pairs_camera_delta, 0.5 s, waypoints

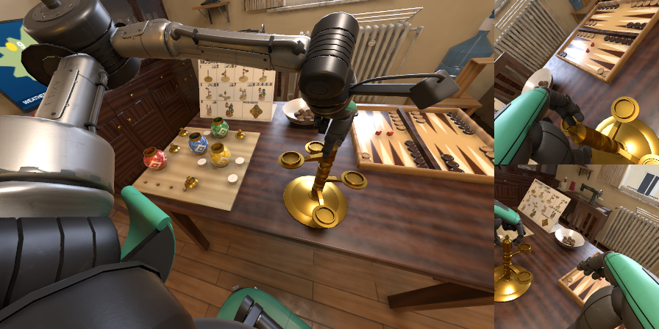R 446 -40 151, -25 57 78, -14 -82 55, 96, tips 15 -12 123, 21 106 124, 4 106 125, -13 107 122, -28 104 102. L 187 -39 367, 12 70 71, -61 61 -51, 35, tips 15 -22 124, 24 -72 125, 6 -72 126, -10 -40 66, -21 -39 60. Base. Head 35 37. Camera 477, -11 -69 -72

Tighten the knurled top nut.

R: position x=+0 y=+0 z=+0 thumb thumb_x=+0 thumb_y=+0 thumb_z=+0 | L: position x=+1 y=-1 z=+1 rotation rx=-6.6 ry=-45.0 rz=-46.0 grip=-1 thumb thumb_x=+0 thumb_y=+0 thumb_z=+0 index index_x=+0 index_y=+1 index_z=+0 middle middle_x=+0 middle_y=+0 middle_z=+0 ring ring_x=+0 ring_y=+0 ring_z=+0 little little_x=+0 little_y=+0 little_z=+0 | base forward=+0 left=+0 turn_left=+0.0
